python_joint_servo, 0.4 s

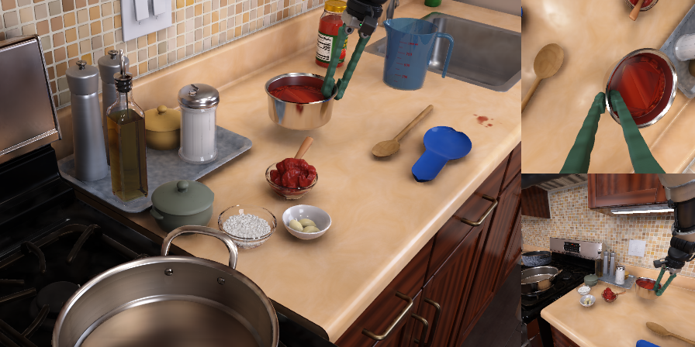R joints 20 49 0 78 19 48 7, 665 -165 1016, 16 19 -97, 62 75 25, 5. Torso joints 305. Camera 73 902 1559, 49 -69 -53, -79 -60 5
arm.servo_j([0.353, 0.858, 0.000, 1.370, 0.325, 0.839, 0.124])
arm.gripper.move(0.005)
torso.move(0.305)

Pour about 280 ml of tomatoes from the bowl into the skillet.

arm.servo_j([0.391, 0.731, 0.050, 1.543, 0.312, 0.826, -0.008])
arm.gripper.move(0.000)
